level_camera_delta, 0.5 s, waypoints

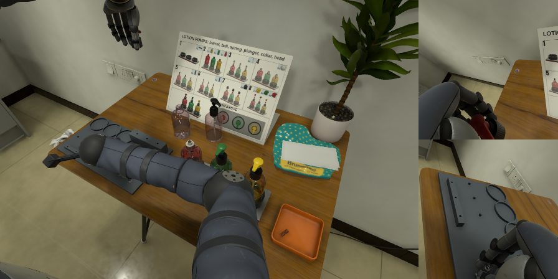R -324 570 443, -10 99 5, -34 -8 94, 0, tips 15 39 124, 24 53 126, 6 51 125, -10 41 59, -21 41 53. L -208 273 639, 0 100 0, 38 0 -92, 21, tips 14 -28 124, 22 -65 125, 4 -62 125, -13 -57 121, -28 -60 109. Base. Camera 604, -1 72 69, 100 1 0

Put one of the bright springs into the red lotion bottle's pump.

R530450500t501507498i499495498m500499499r500500500l500500500 L500500500500500500485t504480494i499518494m500503499r500499500l500499500 B500500500
